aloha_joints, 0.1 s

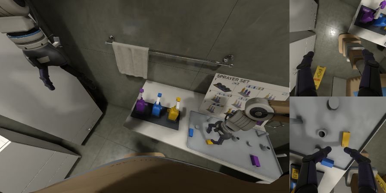R joints 78 69 -120 113 -52 -19 -52, 244 -415 67, 0 1 -100, -100 -1 0, 33, tips 0 -25 146, 0 24 147. L joints 146 31 -124 113 -71 42 -105, 342 255 426, 0 0 -100, 0 -100 0, 126, tips 0 75 146, 0 -74 147. Torso joints 622. Base. Camera 90 -4 684, 61 -2 -79, -3 -100 0
[2.543, 0.532, -2.159, 1.964, -1.244, 0.732, -1.837, 1.00, 0.000, 0.075, 0.146, 0.000, -0.074, 0.147, 1.356, 1.198, -2.095, 1.975, -0.906, -0.337, -0.904, 0.26, 0.000, -0.025, 0.146, 0.000, 0.024, 0.147, 0.622, 0.000, 0.000, 0.000]

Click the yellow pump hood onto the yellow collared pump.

[2.543, 0.534, -2.159, 1.965, -1.243, 0.731, -1.837, 1.00, 0.000, 0.075, 0.146, 0.000, -0.074, 0.147, 1.356, 1.196, -2.095, 1.975, -0.908, -0.336, -0.902, 0.26, 0.000, -0.025, 0.146, 0.000, 0.024, 0.147, 0.622, 0.000, 0.000, -0.046]
